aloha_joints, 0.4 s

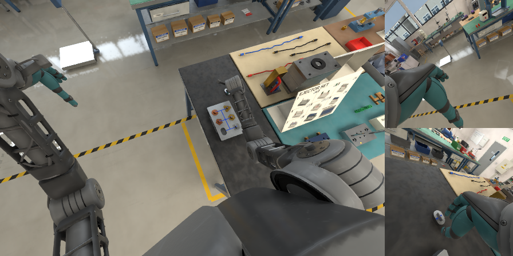R joints 4 12 20 89 -17 -72 51, 474 -543 75, 0 1 -100, 37 -93 -1, 29, tips 15 25 124, 24 69 125, 6 69 125, -10 40 66. L joints 56 8 -19 92 14 -107 20, 642 154 478, 0 0 -100, -100 0 0, 96, tips 15 12 123, 21 -106 124, 4 -106 125, -13 -107 122. Torso joints 550. Base. Camera 202 -30 835, 25 -18 -95, -59 -81 0
[0.975, 0.135, -0.337, 1.609, 0.239, -1.874, 0.356, 1.00, 0.015, 0.012, 0.123, 0.021, -0.106, 0.124, 0.004, -0.106, 0.125, -0.013, -0.107, 0.122, 0.072, 0.211, 0.355, 1.545, -0.305, -1.259, 0.890, 0.31, 0.015, 0.025, 0.124, 0.024, 0.069, 0.125, 0.006, 0.069, 0.125, -0.010, 0.040, 0.066, 0.550, 0.000, 0.000, 0.000]

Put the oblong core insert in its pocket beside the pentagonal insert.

[0.976, 0.134, -0.337, 1.609, 0.240, -1.875, 0.356, 1.00, 0.015, 0.012, 0.123, 0.021, -0.106, 0.124, 0.004, -0.106, 0.125, -0.013, -0.107, 0.122, 0.201, 0.217, 0.326, 1.400, -0.442, -1.381, 1.152, 0.31, 0.016, 0.024, 0.124, 0.024, 0.069, 0.125, 0.006, 0.069, 0.125, -0.010, 0.040, 0.066, 0.549, 0.000, 0.000, 0.000]
